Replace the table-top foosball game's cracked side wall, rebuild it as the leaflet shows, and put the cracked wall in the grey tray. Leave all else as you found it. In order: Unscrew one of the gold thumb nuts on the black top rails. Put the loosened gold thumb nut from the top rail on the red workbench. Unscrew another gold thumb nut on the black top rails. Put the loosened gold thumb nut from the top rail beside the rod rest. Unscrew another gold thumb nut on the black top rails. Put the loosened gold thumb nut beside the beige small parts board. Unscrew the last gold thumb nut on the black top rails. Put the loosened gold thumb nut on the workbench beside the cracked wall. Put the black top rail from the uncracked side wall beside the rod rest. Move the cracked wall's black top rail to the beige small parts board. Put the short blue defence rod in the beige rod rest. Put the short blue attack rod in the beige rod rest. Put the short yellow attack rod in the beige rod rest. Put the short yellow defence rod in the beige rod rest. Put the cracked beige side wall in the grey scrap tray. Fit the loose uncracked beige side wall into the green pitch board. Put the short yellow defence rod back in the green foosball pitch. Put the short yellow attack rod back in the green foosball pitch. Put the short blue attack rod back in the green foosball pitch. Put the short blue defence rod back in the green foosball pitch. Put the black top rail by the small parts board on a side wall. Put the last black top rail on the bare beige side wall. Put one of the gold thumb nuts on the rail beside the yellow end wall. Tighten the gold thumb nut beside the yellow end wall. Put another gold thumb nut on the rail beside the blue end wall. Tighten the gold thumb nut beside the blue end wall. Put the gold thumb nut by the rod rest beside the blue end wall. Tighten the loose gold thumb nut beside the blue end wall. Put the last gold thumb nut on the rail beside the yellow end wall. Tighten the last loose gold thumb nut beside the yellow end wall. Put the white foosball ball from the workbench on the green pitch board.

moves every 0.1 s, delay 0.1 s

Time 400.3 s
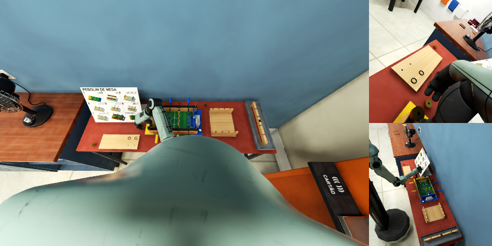C562 R425710354502600504401503488047t518520649i531586650m508585649r487549579e488659281 E510562

R505501495t506507500
R503501494t506508500
R502500493t506508500
R502500493t506509499
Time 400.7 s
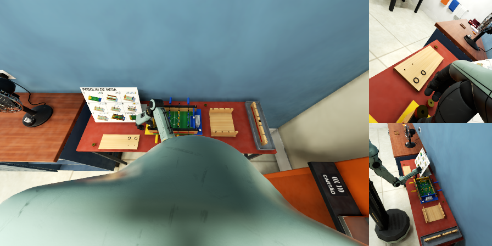C562 R426710352502600504401503488046t519521649i531586650m508585649r487549579e489659280 E510562

Rt506510499
R499500497t504511499
Rt503511499
Rt501512498
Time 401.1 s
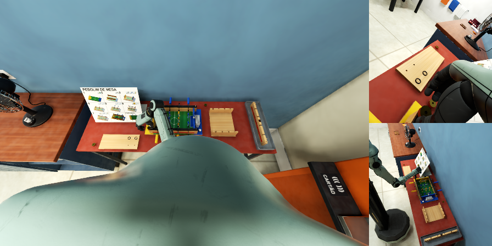C562 R427710351503600504401503489044t523523650i531586650m508585649r487549579e490660278 E510562

Rt501513498
R498500498t500513498
R497500497t500513498
R496500495t500514497
R495500494t500515497
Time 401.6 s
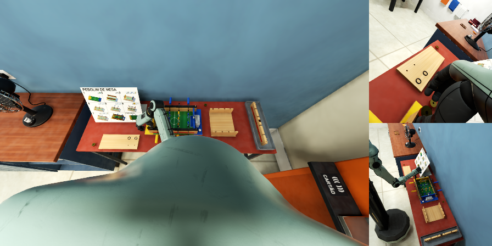C562 R427710350503600504401503489043t521523649i531586650m508585649r487549579e490660278 E510562

R495500493t499515497
R494500494t499516497
R493500495t498516497
R493499497t497514497
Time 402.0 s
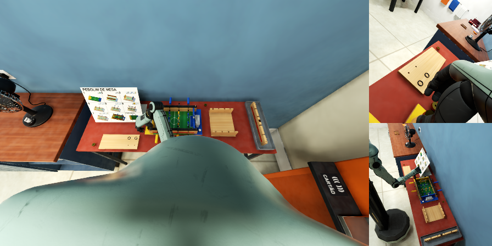C562 R426710348503600503401503489039t523528648i531586650m508585649r487549579e490661276 E510562

R494499499t495510498
R495500499t494503499
R495500499t494499500
R495500500t495495501
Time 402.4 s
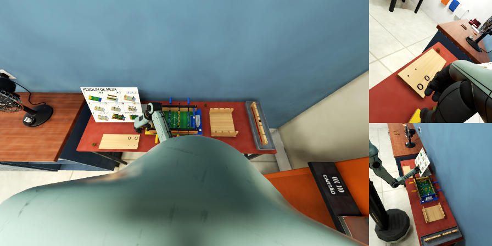C562 R424710346503600503401503489028t520539646i531586650m508585649r487549579e490661275 E510562

R495500501t496494501
R495500502t496493501
R495500503t496493501
R495500504t496492501
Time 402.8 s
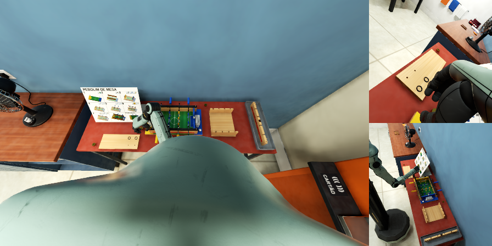C562 R421710346503600503401503489033t520533647i531586650m508585649r487549579e489660276 E510562

R496501505t496492501
R497501506t496492501
R498501506
R499501506t497492501
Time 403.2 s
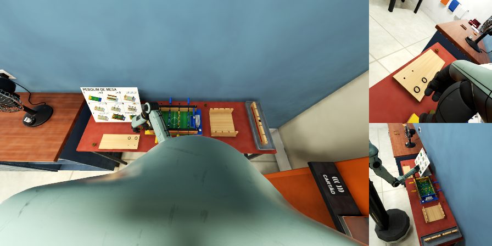C562 R419710348503600503401503489037t519530648i531586650m508585649r487549579e487660278 E510562

R499501507
R500501507t497492501
R502501507
R504501507t497492501
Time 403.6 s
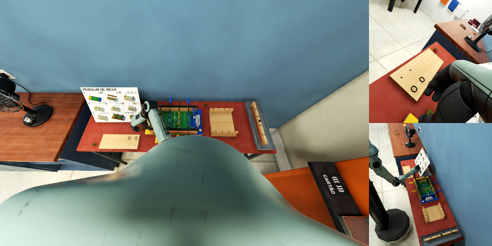C562 R418710350503600503401503489038t519529649i531586650m508585649r487549579e487659280 E510562

R505501507
R505501506t497490501
R506501505t497489501
R507501504t499489501
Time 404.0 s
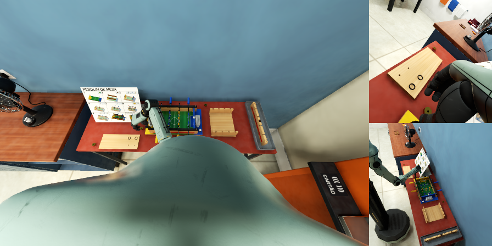C562 R419710352502600503401503489037t517530649i531586650m508585649r487549579e487658282 E510562

R508501503t501489500
R508501502
R508501501t504493500
R507501499t505496501
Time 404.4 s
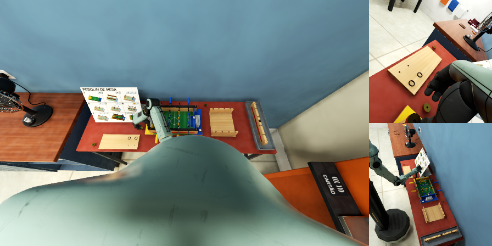C562 R421710354502600504401503488045t515522648i531586650m508585649r487549579e487658283 E510562

R506501498t506499501
R506501497t506500501
R506501496t507502500
R506500495t507503500
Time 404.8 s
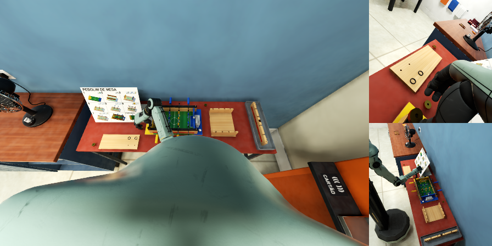C562 R424710354502600504401503488046t516520649i531586650m508585649r487549579e488658282 E510562

R505500495t507504500
R505501494t508505500
R504501493t508507500
R503500492t507508500
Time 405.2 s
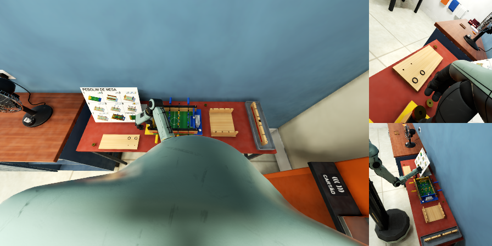C562 R426710353502600504401503488046t518520649i531586650m508585649r487549579e489659280 E510562

R501500492t506509499
Rt505511499
R499500497t504512499
Rt503513498
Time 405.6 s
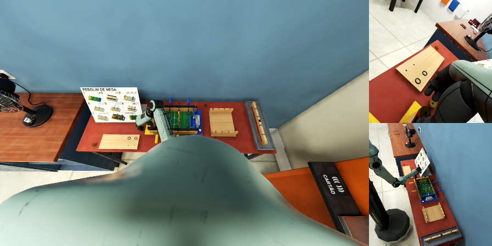C562 R426710351503600504401503488046t522521649i531586650m508585649r487549579e489660279 E510562

Rt502513498
Rt501514498
Rt500514498
R497500497t500515498
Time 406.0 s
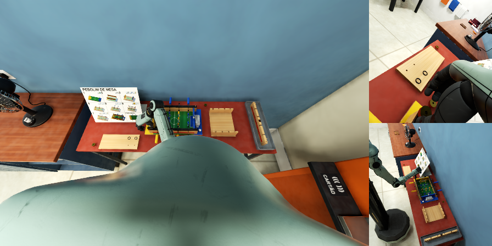C562 R427710351503600504401503489044t522523649i531586650m508585649r487549579e489660278 E510562

R497500495t500516497
R496500494t500516497
R495500493t500517497
R494500494t500517497
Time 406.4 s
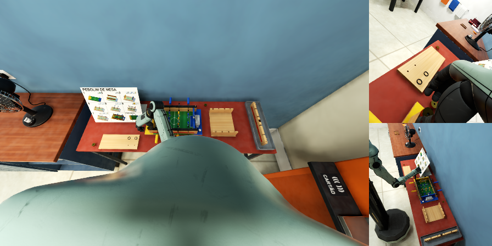C562 R426711349503600503401503489043t521524649i531586650m508585649r487549579e490660277 E510562

R493500495t499518497
R493499497
R493499498t495512497
R493500499t494505498
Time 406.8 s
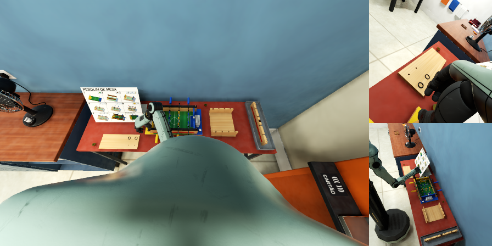C562 R425710347503600503401503489028t523539647i531586650m508585649r487549579e490661276 E510562

R495501499t494499500
R498500497t495495501
R500500493t498491502
R502500492t499490502
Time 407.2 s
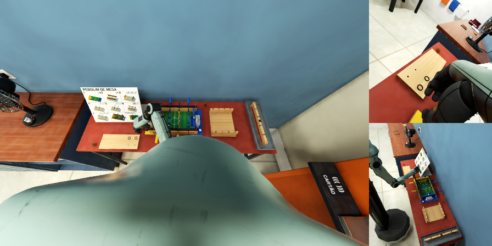C562 R423711345503600504401503489029t518538647i531586650m508585649r487549579e490661274 E510562

R505500493t500489502
R509500499t502494501
R513500505t502496501
R513500510
